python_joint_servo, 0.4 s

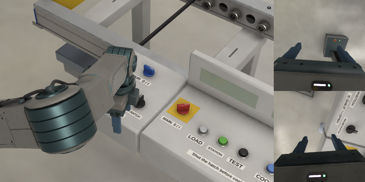R joints -15 123 118 -67 62 -85, 443 -457 1067, 0 0 -100, 93 37 0, 73. L joints -19 144 122 130 -47 25, 451 378 1093, 0 0 -100, 0 -100 0, 110. Torso joints 730. Camera -152 -986 2020, 53 43 -73, 62 -79 -1
right.servo_j([-0.255, 2.141, 2.064, -1.173, 1.082, -1.478])
right.gripper.move(0.073)
left.servo_j([-0.326, 2.512, 2.134, 2.276, -0.824, 0.444])
left.gripper.move(0.110)
torso.move(0.730)

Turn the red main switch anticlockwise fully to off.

right.servo_j([-0.352, 2.235, 1.965, -1.078, 0.997, -1.208])
right.gripper.move(0.068)
